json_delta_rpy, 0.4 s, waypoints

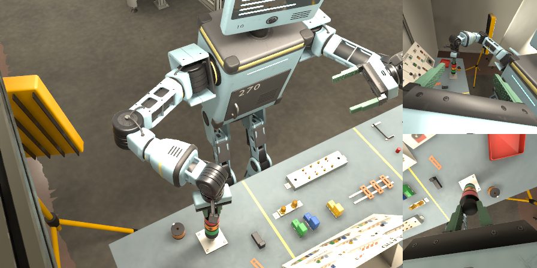R 450 -398 237, 0 0 -100, -20 -98 0, 32. L 442 25 572, -25 -91 -34, -96 27 -1, 110. Base. Camera 918 -649 1376, -54 25 -80, 45 89 -2

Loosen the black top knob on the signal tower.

{"right": {"position": {"x": 0.0, "y": 0.0, "z": -0.1}, "rotation": {"roll": 0.0, "pitch": 0.0, "yaw": 51.0}, "grip": 0.20}, "left": {"position": {"x": -0.2, "y": 0.2, "z": 0.1}}, "base": {"forward": -0.2, "left": -0.2, "turn_left": 0.0}}
